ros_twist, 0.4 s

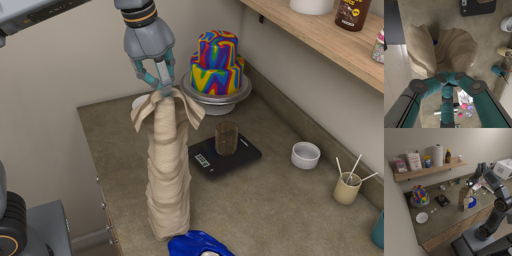R 451 -12 453, 23 -1 -97, 85 -48 20, 0, tips 0 -4 148, 3 5 149, -11 5 147. Camera 253 -604 844, 32 71 -62, 92 -40 1

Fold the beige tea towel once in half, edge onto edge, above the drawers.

twist: {linear: {x: -0.004, y: 0.141, z: 0.001}, angular: {x: 0.07, y: 0.01, z: 0.00}}
gripper: {position: 0.040}
thumb: {thumb_x: 0.000, thumb_y: 0.000, thumb_z: 0.000}
index: {index_x: 0.000, index_y: 0.000, index_z: 0.000}
middle: {middle_x: 0.000, middle_y: 0.000, middle_z: 0.000}
